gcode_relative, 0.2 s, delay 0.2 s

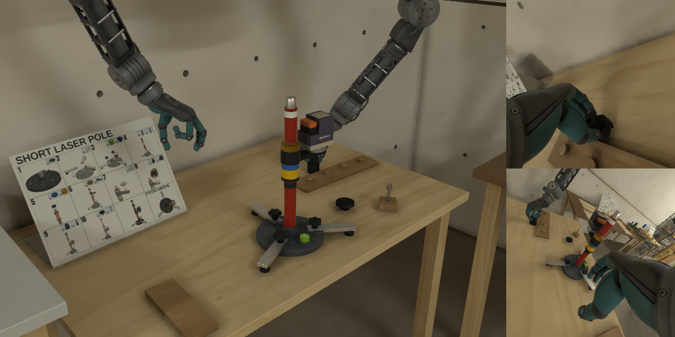R 29 -356 294, 0 0 -100, 62 78 0, 57, tips 15 11 124, 24 82 125, 7 83 125, -10 40 66. L -82 213 52, 0 0 -100, 78 62 0, 25, tips 15 -26 124, 24 -66 125, 6 -66 125, -10 -41 66. Base. Camera 1109 -988 805, -71 56 -42, 63 78 -2

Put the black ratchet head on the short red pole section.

T1 G91 G1 X0.0 Y0.0 Z0.0 A0.0 B0.0 C0.0 S56.6
T2 G91 G1 X-0.6 Y-0.4 Z4.6 A0.0 B0.0 C0.0 S9.0
T2 M100 (index) -0.2 1.9 0.0
T2 M100 (middle) 0.1 1.1 -1.0
T2 M100 (ring) 0.0 -0.1 -2.7
